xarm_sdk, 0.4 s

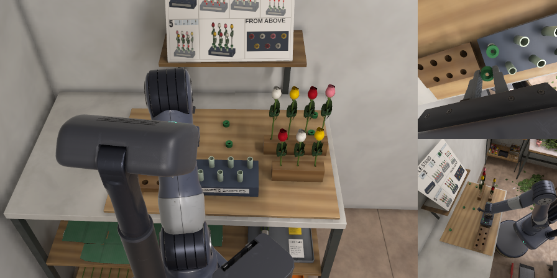R 385 -243 939, 0 0 -100, -71 -71 0, 23. Base. Camera -423 293 2014, 54 -43 -72, -66 -75 -5
arm.set_servo_cartesian([384.7, -242.6, 938.8, 180.0, -0.2, -45.0])
arm.set_gripper_position(180)
base.move(0.0, 0.0, 0.0)

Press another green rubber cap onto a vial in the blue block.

arm.set_servo_cartesian([331.0, -257.6, 927.2, 179.7, 0.0, -45.0])
arm.set_gripper_position(4)
